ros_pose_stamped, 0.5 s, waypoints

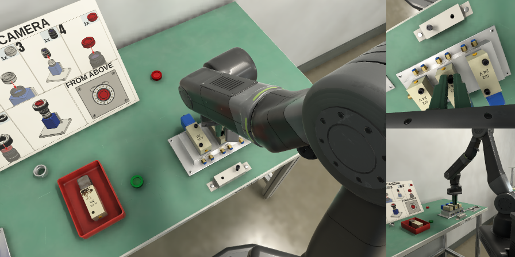R 390 259 914, 0 0 -100, -39 92 0, 9. Base. Camera 25 233 1594, 46 12 -88, 25 -97 -1
pose: {position: {x: 0.3899, y: 0.2591, z: 0.9143}, orientation: {x: -0.197, y: 0.980, z: -0.002, w: 0.000}}
gripper: {position: 0.0085}
base: {forward: 0.0000, left: 0.0000, turn_left: 0.000}

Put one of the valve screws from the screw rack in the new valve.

pose: {position: {x: 0.3904, y: 0.2597, z: 0.9058}, orientation: {x: -0.281, y: 0.960, z: -0.002, w: -0.001}}
gripper: {position: 0.0004}
base: {forward: 0.0001, left: -0.0001, turn_left: 0.000}
